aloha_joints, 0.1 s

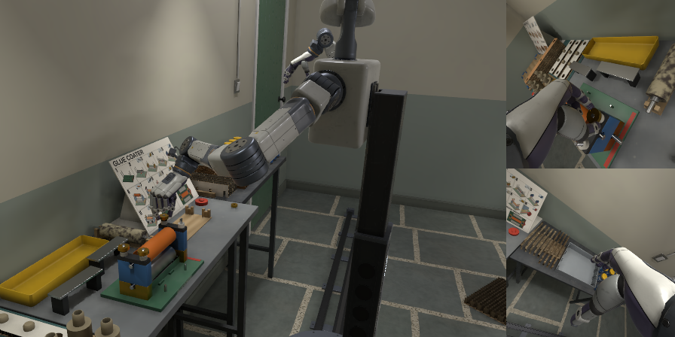R joints 2 70 52 131 87 -112 26, 340 -423 515, 0 0 -100, 100 0 0, 96, tips 15 -12 123, 21 106 124, 4 106 125, -13 107 122, -28 104 102. L joints 29 63 -50 109 26 -92 106, 478 424 162, 0 0 -100, -42 -91 0, 12, tips 13 -29 125, 16 -67 126, 6 -44 70, -10 -42 62, -22 -40 57. Torso joints 901. Base. Camera -241 1412 701, 37 -88 -30, -91 -40 4
[0.505, 1.093, -0.865, 1.901, 0.457, -1.609, 1.845, 0.12, 0.013, -0.029, 0.125, 0.016, -0.067, 0.126, 0.006, -0.044, 0.070, -0.010, -0.042, 0.062, -0.022, -0.040, 0.057, 0.035, 1.221, 0.902, 2.279, 1.515, -1.951, 0.453, 1.00, 0.015, -0.012, 0.123, 0.021, 0.106, 0.124, 0.004, 0.106, 0.125, -0.013, 0.107, 0.122, -0.028, 0.104, 0.102, 0.901, 0.000, 0.000, 0.000]

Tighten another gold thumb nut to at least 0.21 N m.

[0.505, 1.094, -0.865, 1.901, 0.457, -1.609, 1.846, 0.00, 0.010, -0.044, 0.121, 0.020, -0.052, 0.122, 0.006, -0.044, 0.070, -0.010, -0.042, 0.062, -0.021, -0.040, 0.057, 0.035, 1.221, 0.902, 2.279, 1.515, -1.952, 0.454, 1.00, 0.015, -0.012, 0.123, 0.021, 0.106, 0.124, 0.004, 0.106, 0.125, -0.013, 0.107, 0.122, -0.028, 0.104, 0.102, 0.901, 0.000, 0.000, 0.000]
